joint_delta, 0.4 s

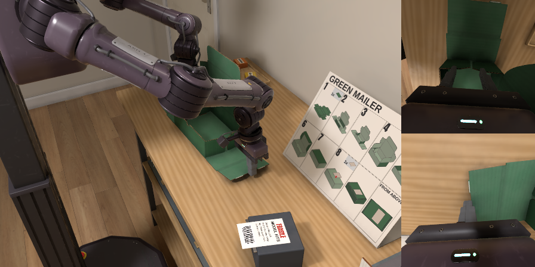R joints 56 35 -86 63 -62 -20 107, 516 -256 28, 4 -4 -100, -9 99 -4, 0. L joints 58 29 -83 77 -75 -25 50, 467 131 78, -2 1 -100, 99 11 -1, 54. Torso joints 929. Base. Camera 67 -1075 860, 27 76 -59, 92 -38 -6

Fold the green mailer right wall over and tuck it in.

R508523531542469528514501 L493499495494518495493501 B500500500
